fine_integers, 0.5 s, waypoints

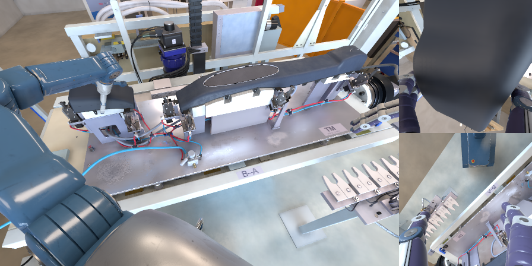R 547 -225 455, 0 0 -100, 0 100 0, 126, tips 0 -75 146, 12 74 147, -12 74 147. L 454 728 267, 0 66 -75, -68 -55 -48, 126, tips 0 84 140, 12 -85 139, -12 -85 140. Camera 147 38 748, 54 31 -78, 49 -87 -1
54701,-22453,45496,-1,-31386,8,12610,0,-7488,14559,1152,7362,14674,-1152,7362,14674,45411,72752,26740,-22846,8963,3411,12610,0,8353,13979,1151,-8540,13929,-1152,-8494,13968

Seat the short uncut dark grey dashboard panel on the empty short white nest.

54691,-22473,45516,-1,-31402,0,12610,0,-7487,14560,1152,7360,14675,-1152,7360,14675,45286,73020,25162,-23120,8949,2912,12610,0,5725,14902,1151,-6064,14823,-1151,-6410,14761
